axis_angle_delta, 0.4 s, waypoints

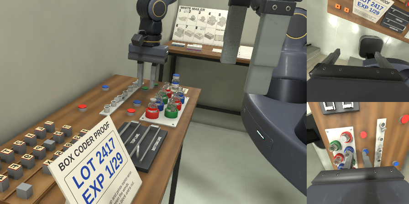R 456 -181 89, -1 0 -100, 97 -24 -1, 27. L 329 292 282, 0 0 -100, 0 -100 0, 110. Camera 425 597 353, 0 -92 -38, -100 -4 9

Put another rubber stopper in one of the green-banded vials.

right position: 6.2 -13.9 -1.6; rotation: -0.21 -0.97 0.12 0.4
left position: 0.0 0.0 0.0; rotation: 0.57 -0.82 0.00 0.1
